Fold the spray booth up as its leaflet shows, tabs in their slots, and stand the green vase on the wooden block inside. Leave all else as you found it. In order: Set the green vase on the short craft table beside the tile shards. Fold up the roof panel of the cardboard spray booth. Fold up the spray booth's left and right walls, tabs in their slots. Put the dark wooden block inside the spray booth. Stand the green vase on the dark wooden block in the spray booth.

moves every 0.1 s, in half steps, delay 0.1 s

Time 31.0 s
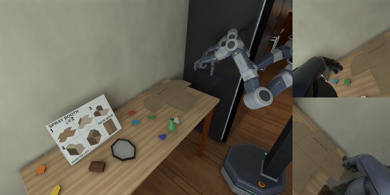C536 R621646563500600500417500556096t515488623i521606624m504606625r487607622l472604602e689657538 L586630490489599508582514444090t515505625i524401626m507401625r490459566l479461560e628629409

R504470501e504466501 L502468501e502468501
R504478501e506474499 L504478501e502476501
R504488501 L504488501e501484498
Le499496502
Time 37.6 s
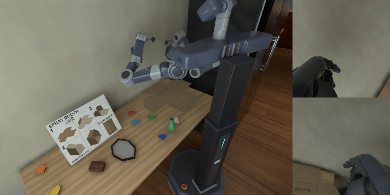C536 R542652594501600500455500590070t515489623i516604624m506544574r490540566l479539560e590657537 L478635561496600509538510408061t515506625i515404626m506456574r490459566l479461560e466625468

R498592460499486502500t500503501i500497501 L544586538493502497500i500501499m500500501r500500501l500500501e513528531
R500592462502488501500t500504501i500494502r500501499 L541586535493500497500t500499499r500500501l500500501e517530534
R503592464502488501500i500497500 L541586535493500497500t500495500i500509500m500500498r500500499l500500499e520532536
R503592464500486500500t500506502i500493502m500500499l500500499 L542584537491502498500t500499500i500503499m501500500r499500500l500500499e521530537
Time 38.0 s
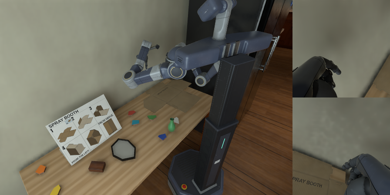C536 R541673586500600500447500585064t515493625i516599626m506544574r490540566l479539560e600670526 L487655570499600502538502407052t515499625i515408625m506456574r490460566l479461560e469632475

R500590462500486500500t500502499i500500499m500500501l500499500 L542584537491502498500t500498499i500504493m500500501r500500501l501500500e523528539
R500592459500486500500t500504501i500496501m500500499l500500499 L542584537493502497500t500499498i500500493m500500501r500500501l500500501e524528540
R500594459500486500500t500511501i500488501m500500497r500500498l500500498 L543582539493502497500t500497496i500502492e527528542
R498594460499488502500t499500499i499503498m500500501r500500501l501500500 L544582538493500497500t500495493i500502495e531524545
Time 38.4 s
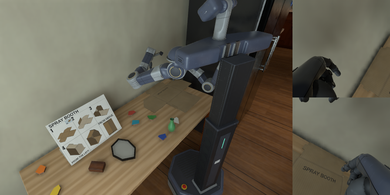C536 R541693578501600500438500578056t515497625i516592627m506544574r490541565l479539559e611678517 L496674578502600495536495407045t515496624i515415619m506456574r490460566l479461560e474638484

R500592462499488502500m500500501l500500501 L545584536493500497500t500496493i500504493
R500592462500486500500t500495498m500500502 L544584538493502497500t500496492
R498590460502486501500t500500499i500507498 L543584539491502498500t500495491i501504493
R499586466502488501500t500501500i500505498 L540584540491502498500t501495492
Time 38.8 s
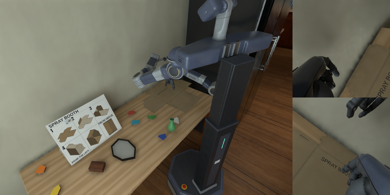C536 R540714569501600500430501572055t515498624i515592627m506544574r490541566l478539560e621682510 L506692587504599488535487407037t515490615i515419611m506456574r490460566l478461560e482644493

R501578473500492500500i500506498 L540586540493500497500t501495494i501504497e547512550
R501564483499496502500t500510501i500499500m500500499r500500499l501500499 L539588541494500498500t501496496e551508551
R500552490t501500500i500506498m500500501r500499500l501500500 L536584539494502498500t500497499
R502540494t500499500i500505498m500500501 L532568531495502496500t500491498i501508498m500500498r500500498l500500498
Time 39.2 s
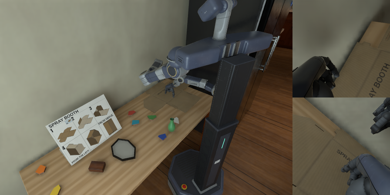C536 R540730565500600500427500568049t515503625i515591628m506544574r490541566l479539559e626683507 L514712596506598481534480408029t516483607i516424608m506456574r490460566l478461560e492647505

R504526498m500500501 L525548520497500498500t500497500i500501500m499500500r500500499l501500500
R503512500t500498500 L515524510t501493498i501507498m500500498r500500498l501500499
Ri500504498m500500499r500501500 Lt500502500i499498501m500500501r500500501l500500501
R502504497
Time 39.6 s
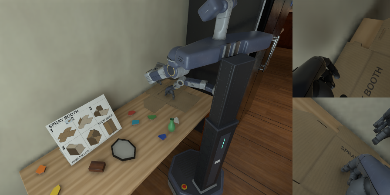C536 R540735564499600500427499568053t515500625i515593627m506543575r490540566l479539560e627683506 L518721599508597478533477408020t516477606i517429606m506456573r490460565l479461559e502648512

Rt500506500i500503499 Ll500500501
Rt501520500i500488501m500500497r500500497l500500498
Rt502533498i501474501 Li500499500
R504506498t502535496i502471499m500500497r500500497l501500497
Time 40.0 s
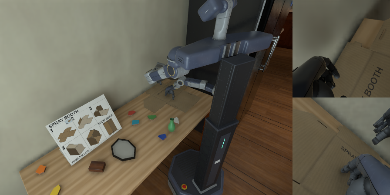C536 R540734564499600500427500568043t515507625i515586628m506544573r490540565l479539559e627683506 L518721599508597479533478408024t516480606i516426608m506456574r490460566l479461560e502649512

R504512498t501521497i501484498m500500497r500500497l501500497
R504512498t500503500i500499499m500500497r500500497
R507514495t500492502i500508500m500500497r500500497l500500498
R501498498500500500500t500491502i500510500m500500497r500500497l500500498
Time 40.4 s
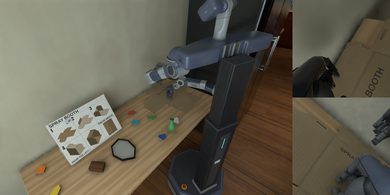C536 R539735565498600500427498568006t516532623i516562628m506544569r490540561l479539555e627683506 L518721600508597479533478408024t516480606i516425608m506456574r490460566l479461560e502649511

Ri500510500m500500497l500500498
Rt500497501i500508500m500500497r500501497l500501498
Ri500507500m500500497l500501498
Ri500507500m500501498
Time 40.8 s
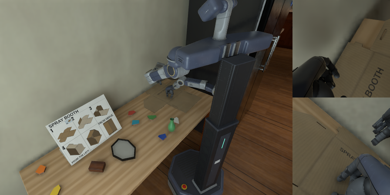C536 R539734565498600501427498568015t516525624i517565628m506544565r490540558l479540553e627683506 L518721600508597479533478408024t516480606i516425608m506456574r490460566l479461560e502649511

Ri499509500m500501498
R502500497t500497500i499511500m500501500
R507496495500500497500t499484502i499522500m500499505r500499502l500500502
R509494495t499471500i499528498m500499509r500500505l500499506
R505494497500498497500t499472499i499529496m500499505r500499505l500499505
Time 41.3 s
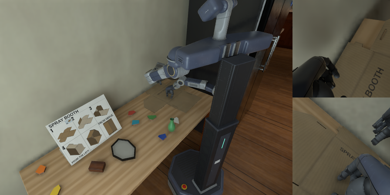C536 R540734564499600500427499568023t516521625i516572629m506544565r491541558l479540552e627683506 L518721600508597479533478408024t516480606i516425608m506456574r490460566l479461560e502649511

Rm500500506
R501498498500500500500t500492499r500500502l500500502
Rr500500502
Rl500500502
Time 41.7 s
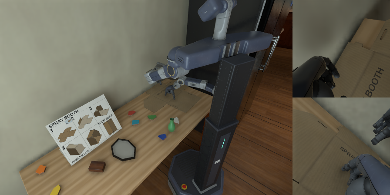C536 R540734564500600500426500568062t515493624i515597626m506543573r491540563l478539557e627683506 L518721600508597479533478408024t516480606i516425608m506456574r490460566l479461560e502649511

Rr500500502
Rl501500501
Rr499500502
R501498498
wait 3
R501506498
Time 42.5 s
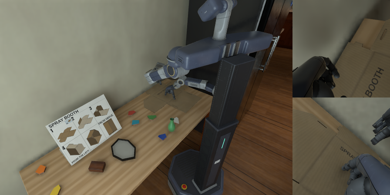C536 R540733564500600500426500568063t515492624i515597626m506543574r490540566l479539560e627683506 L518721600508597479533478408024t516480606i516425608m506456574r490460566l479461560e502649511

R501516498
R501522498
R502522497i500504499
R505522497i500505498
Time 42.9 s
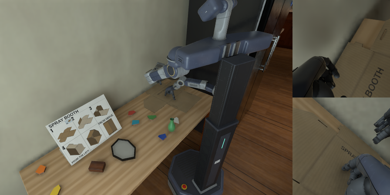C536 R540735564499600501426499568064t515491624i515597626m506543574r490540566l479539560e627683506 L518721599508597479533478408024t516480606i516425608m506456574r490460566l479461560e502649511

R505520497i501506498
R507520495t501503501i501507498
R511518493498504499500
R516518487498506499500t502503501i502508498
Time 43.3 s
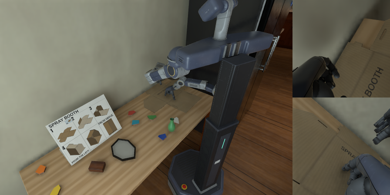C536 R540735564499600501426499568065t514491624i514597626m506543574r490540566l479539560e627683506 L518721599508597479533478408024t516480606i516425608m506456574r490460566l479461560e502649512

R519516482500508497500i501506498
R524518476500512497500t503501500
R530518473500514500500t503501500i500495501r500500499
R532518469500514500500t503507502i499488503m500500497r500501498l500500498
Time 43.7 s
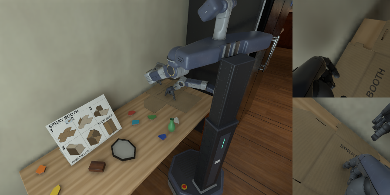C536 R542735562500600500431500572063t512496625i516604624m506544574r490540566l479539560e629683505 L518721600508597479533478408024t516480606i516425608m506456574r490460566l479461560e502649512

R533518468500514500500t503512502i500483503r500500497
R534520471501514498500t503505501i500492501m500500497r500500497l501500497
R534522471501516498500t504498500i500499500m500500497r500500497
R534522471501516498500t503492499i499506499m500500497r500500497l501501498
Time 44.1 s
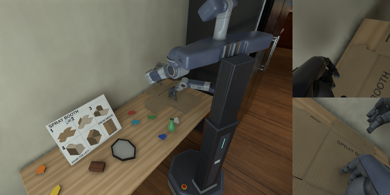C536 R547734558500600500439500579040t512510627i516586628m506544571r490540564l479539558e634684502 L518721599508597479533478408024t516480606i516425608m506456574r490460566l479461560e502649511

R534522471501514498500t503486499i499509499m500500497r500500497l500500498
R532520472501514498500t502486498i499509498m500500497r500501497l500500498
R532518472501512498500t501485498i500508498m500500499r500501499l500501499
R529516477503510500500m500500501
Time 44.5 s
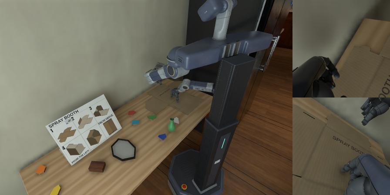C536 R551734553500600499448501585046t514508627i515593627m506544567r490540560l479540555e638684500 L518721600508597479533478408024t516480606i516425608m506456574r490460566l479461560e502649512

R523516480503510500500t500490498i500504499m500500503r500501502l500500501
R517514485m500500503r500500503l500499502
R513514490t500493499i500502500m500500503l500499502
Rr500500502l501499502
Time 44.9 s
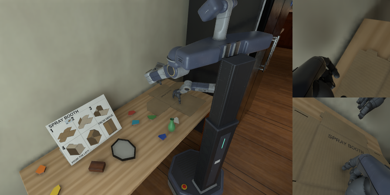C536 R555735550500600499453500588058t515498625i515598626m506544569r490541561l478540555e642684499 L518721600508597479533478408024t516480606i516425608m506456574r490460566l479461560e502649511

Ri500501500m500500502r500500502
R507512495l501500501
R507506495t500499499i500499500 L492504494500496500500
R505496497t500502500i500496501m500500498r500500499l500501499 L478510485500490500500
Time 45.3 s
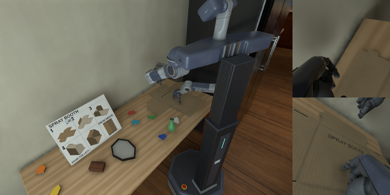C536 R555735550500600500453500588060t515497626i515599626m506543572r490541564l479539557e642684499 L518721600508597479533478408024t516480606i516425608m506456574r490460566l479461560e502649511

R498486499500498500500t500502500i500495501m500500497r500500497l500500498 L463516476500484500500
R490474502500496500500t500501501i500497501m500500497 L451522468500478500500
R482476506500486500500t500494499i500505499m500500504r500500502l500500502 L442526464500476500500
R475488508500474500500r500500504 L440526463500476500500
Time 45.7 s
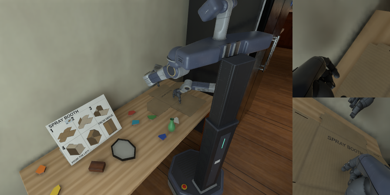C536 R555732550500600500452501588056t515498626i515595627m506544569r490541562l479539556e641684499 L511725595510597480544478413024t516480606i516425608m506456574r490460566l479461560e499651507

R473498509500468500500 L448528466500476500500e486510476
R471502510498468499500l500500501 L456528472500478500500
R477510510498474499500l500499501 L471528479500486500500
R487520507500482500500 L488528490
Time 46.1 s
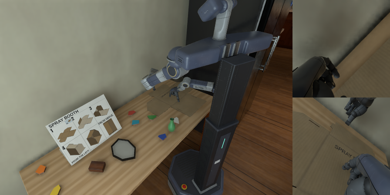C536 R548731553501600499434502575065t515492624i515600626m506544574r490541566l479540559e637684501 L499731588514597482558477422024t516480606i516425608m506456574r490460566l479461560e495654501

R495524503 L498524496499498502500
R500522500499498502500 L504520498
R501514498 L503512500
R504512498500500500500
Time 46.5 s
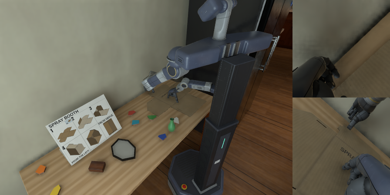C536 R546735554501600499428501569065t515492624i515599626m506544574r490541566l478539559e635684501 L497737587514597482561477424024t516480606i516425608m506456574r490460566l479461560e497656501

Ri501503499 L500500500
Rt500501500
hold
hold
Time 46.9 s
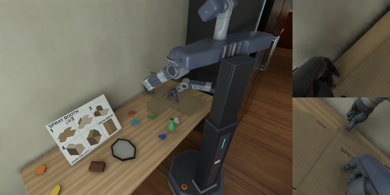C536 R546735554500600500428500569065t515491624i515599626m506544574r490541566l478539559e635684501 L497737587514597482561477424024t516480606i516425608m506456574r490460566l479461560e498656502

R505512497i501505498
R505516497t500502501
R504522498i501506498
R505528497t500503501
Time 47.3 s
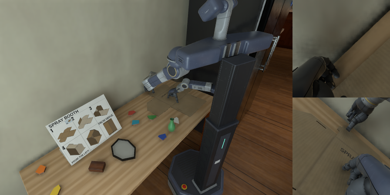C536 R546735554499600500428499569066t515491624i514598626m506544574r490541566l478539559e635684501 L497737587514597482561477424024t516480606i516425608m506456574r490460566l479461560e498656502

R505532497t500504501i502507497
Ri502508497
R508532496t501506502i503509497
Ri503509497
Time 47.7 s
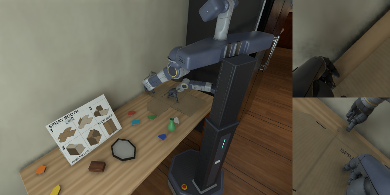C536 R545735554499600500428499569067t514489623i514598626m506544574r490541566l478539559e635684501 L497737587514597482561477424024t516480606i516425608m506456574r490460566l479461560e498656502

Rt502507502i504510496
R508534496t502507502i504512496 L500502500
R508536496t502508502i504513495 L501504498
R508540496i504513495 L502508497
R508542496t502509502i503511495 L502506497
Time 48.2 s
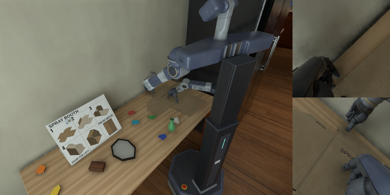C536 R545736554499600500428499569068t514490624i515601625m506544574r490541566l478539559e635684502 L497737587514597482561477424024t516480606i516425608m506456574r490460566l479461560e498656502

Ri503510495 L504504495
Rt503511503i503511495 L505504494
R509542495t503512503i502511495 L505504494
Rt503513503 L505504494500500500500
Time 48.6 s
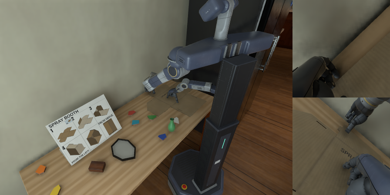C536 R545736554500600499428500569070t514489623i515604624m506544574r490541566l478539559e634684502 L499738586514597482561478424024t516480606i516425607m506456574r490460566l479461560e498657501

Ri502510495 L507504495
R511542496t504514503i502507496 L507504495
Rt504515503 L508504493i500502500
Rt505516504i502506497 L509504492
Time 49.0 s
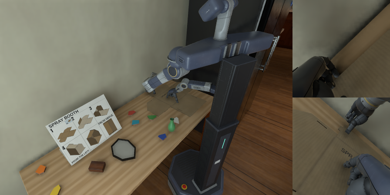C536 R545736554500600499428501569072t513488623i515607623m506544574r490541566l478539559e634684502 L500738585513598483561478424026t516480606i516423607m506456574r490460566l479461560e497658499

Rt505517504i502506497 L498502503500500500500i500505500
Rt505518504i502505497 Li501508500
Ri502505497
R511544496t506519504i502504497 Li501506499
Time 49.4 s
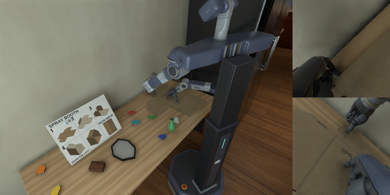C536 R545736554500600499427501569072t514489623i515607623m506544574r490541566l478539559e634684502 L499738585513598483561479424026t516480606i516424608m506456574r490460566l479461560e497658499

Ri502504498
Rt506520504i502504498 L502502497498500499500
Rt506521504i501503498 L506498492497500498500
Rt506522504 L510494490495500496500i501507498
Rt506523504i501503498 L510492490494500495500
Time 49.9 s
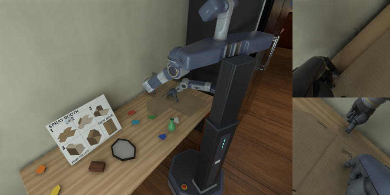C536 R545736554500600499427501569072t514488623i515607623m506544574r490541566l478539559e634684502 L500737584514598483561478424027t516480606i516421609m506456574r490460566l479461560e497658499

Ri501502498 L510490490494502495500i501511497
Rt507525504 L512486489492502494500i502513497
L514480488489500491500i502515496
Rt507526505i502502499 L517472485486500489500i502517495
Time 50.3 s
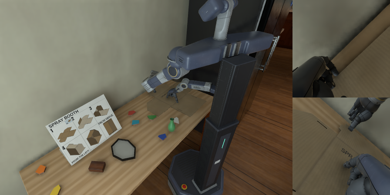C536 R545736554500600499427501568072t514488623i515606623m506544574r490541566l478539559e634684502 L501733583517596479560473425029t516480606i515418609m506456574r490460566l479461560e496657499

Rt507525505 L523464480483500486500i502519495
Ri502501499 L531460474480498484500i503520494
Ri501501499 L539460467477494481500i503522494
Ri501501499 L547466461475494480500i503521494e495488506
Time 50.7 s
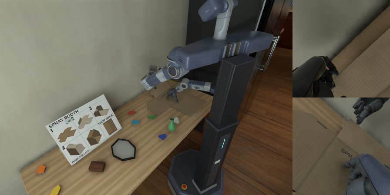C536 R545736554500600499427500568071t515489623i515606624m506544574r490541566l478539559e634684502 L503723581525592470559461430027t516480606i516421606m506456574r490460566l479461560e494653500

Ri501501499 L551476459476494478500i502517498e496494505
Ri501501499 L551482462483492483500i501507500e498502496
L545484467488492490500i499500503
L537488470492494494500i499496504
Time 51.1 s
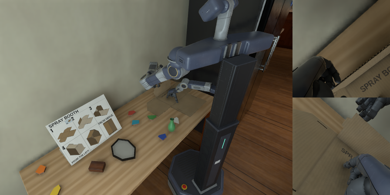C536 R545736554500600499427501569070t514490624i515606623m506544574r490541566l478539559e634684502 L513715573538584461558445439017t516480606i519441600m506456574r490460566l479461560e493652500

Rt507524504 L530492475495494496500i498493505
L523496480i498491506
Ri501500499 L517500485500498500500i497489506
L509504492503498505500i497489506
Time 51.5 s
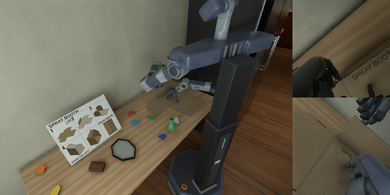C536 R545736554500600499427501568070t514490624i515607623m506544574r490541566l478539559e634684502 L519713568541582461559443443020t516480606i518435604m506456574r490460566l479461560e492654497

R511544496i501499500 L501508498508500509500t501496500i499495504
Rt507524504i501499500 L499512504515500517500t500498500i500504500r500500499l500500499
L497514507522500523500t500497499i501509497m500500498r500500498l500500498
L491512511526500526500t500498499i501508497m500500497r500500497
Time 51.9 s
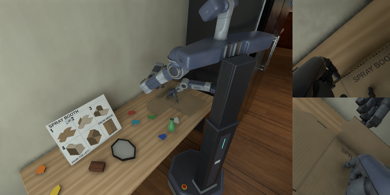C536 R545736554500600499427501568071t514490624i515606623m506544574r490541566l478539559e634684502 L519715567532589469565455439020t516478606i517429609m506456574r490460566l479461559e492656494

Ri501499500 L486510514526500526500i501506498m500500497l501499498e495508483
Rt508525504 L481512518524500527500t501498500m500500498r500499498
L481514518522500523500t500498500i500504500
Ri502498500 L487512513513500513500t500497500i500504500m500500499l500500499
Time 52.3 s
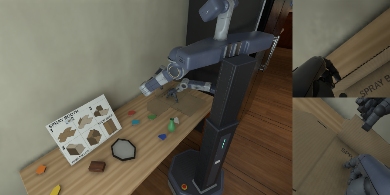C536 R545736554500600499427501568070t514490624i515606623m506544574r490541566l478539559e634684502 L515717571514598487571481433015t517475606i518435606m506456571r490459563l479460557e491659490

Lt501496499i501505499m500500499r500500499
Ri501498500 Lt501495499i501506498m500500499l500500499
Ri501498500 L498502503t501495499i501506498m500500499r500500499
Rt508526504i501498500 Lt500495499i501507498l500500499
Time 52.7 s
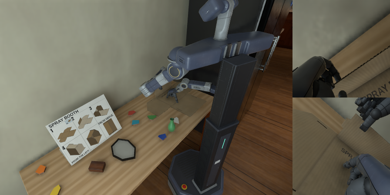C536 R545736554500600499427501568071t515490624i515606623m506544574r490541566l478539559e634684502 L514718572510599490572486432008t518470605i518439606m506456569r490459562l479460556e492660489

Ri501498500 Lt500495499i501507498m500500499r500499499
Ri501498500 Lt500495499i501507498
Ri501497500 Lt501495499i501507498r500499499l500500499
Ri501497500 Lt501494498i501508497m500499499
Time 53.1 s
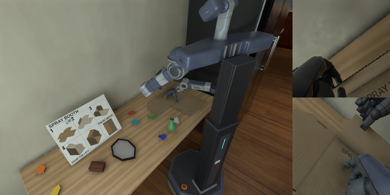C536 R545736554500600499427501568070t515490624i515606623m506544574r490541566l478539559e634684502 L514718572510599490572486432000t518464604i519444606m506457568r490459561l478460555e492660489

Rt508527504i501497500 Lt501494498i502508497r500500499
Ri501497500 Lt501494498i502509497
Ri501497500 Lt501493497i502510496m500500499r500500499l501499499e507510495
Lt500491496i500511494e526528487
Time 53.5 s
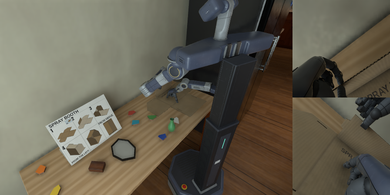C536 R545736554500600499427501568070t515490624i515606623m506544574r490541566l478539559e634684502 L514718572510599490572486432000t519462604i522447607m506456567r490459560l478460554e492660489

Ri501497500 L502504501500502500500t500490495i500512493m500500499r499500499e541542481
L500504500t502489495m500500499r499500499l500500499e547546479
Lt502488494i503513492m500500499e552542483
Lm500500499r500499499e552538486
